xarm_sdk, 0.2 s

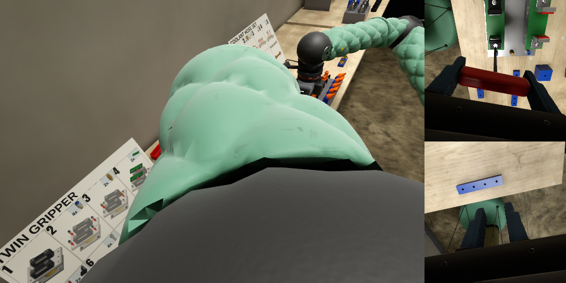R 523 -271 219, -1 1 -100, -1 -100 -1, 28. L 599 7 282, 0 0 -100, 96 -27 0, 83. Base. Camera 376 408 738, 45 -56 -70, -83 -54 -11
right.set_servo_cartesian([523.1, -271.5, 218.9, -179.5, 0.6, -0.8])
right.set_gripper_position(215)
left.set_servo_cartesian([598.9, 6.7, 282.1, -180.0, 0.0, 74.4])
left.set_gripper_position(642)
base.move(0.0, 0.0, 0.0)

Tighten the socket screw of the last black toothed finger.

right.set_servo_cartesian([524.0, -270.5, 218.6, -179.5, 0.5, -0.8])
left.set_servo_cartesian([599.7, 7.6, 281.5, -179.9, 0.0, 74.2])
left.set_gripper_position(465)
